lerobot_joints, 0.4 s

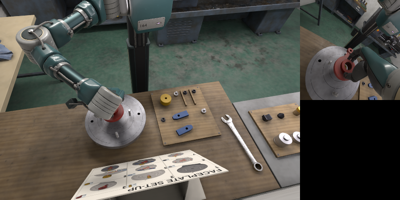R joints 90 53 -95 89 119 -111 -126, 444 -253 154, -3 -2 -100, -97 23 2, 43, tips 14 16 124, 23 75 126, 6 73 126, -10 43 56, -22 42 51. Torso joints 748. Base. Camera 840 -230 734, -55 19 -82, 30 95 2
{"j1.pos": 90.3, "j2.pos": 53.2, "j3.pos": -95.0, "j4.pos": 89.2, "j5.pos": 119.1, "j6.pos": -110.5, "j7.pos": -126.0, "grip.pos": 45, "thumb_x.pos": 14.0, "thumb_y.pos": 16.1, "thumb_z.pos": 124.4, "index_x.pos": 23.2, "index_y.pos": 74.8, "index_z.pos": 125.5, "middle_x.pos": 6.0, "middle_y.pos": 73.3, "middle_z.pos": 125.5, "ring_x.pos": -10.1, "ring_y.pos": 43.4, "ring_z.pos": 55.8, "little_x.pos": -21.7, "little_y.pos": 41.7, "little_z.pos": 51.0, "t1.pos": 747.6, "forward.pos": 0.0, "left.pos": 0.0, "turn_left.pos": 0.0}

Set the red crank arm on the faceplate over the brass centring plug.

{"j1.pos": 91.0, "j2.pos": 51.8, "j3.pos": -98.5, "j4.pos": 90.6, "j5.pos": 118.5, "j6.pos": -109.3, "j7.pos": -129.4, "grip.pos": 29, "thumb_x.pos": 17.4, "thumb_y.pos": 49.0, "thumb_z.pos": 115.5, "index_x.pos": 21.8, "index_y.pos": 56.5, "index_z.pos": 121.3, "middle_x.pos": 5.9, "middle_y.pos": 57.4, "middle_z.pos": 119.9, "ring_x.pos": -10.3, "ring_y.pos": 43.7, "ring_z.pos": 55.5, "little_x.pos": -21.3, "little_y.pos": 41.7, "little_z.pos": 51.0, "t1.pos": 748.9, "forward.pos": 0.2, "left.pos": -0.3, "turn_left.pos": 0.0}
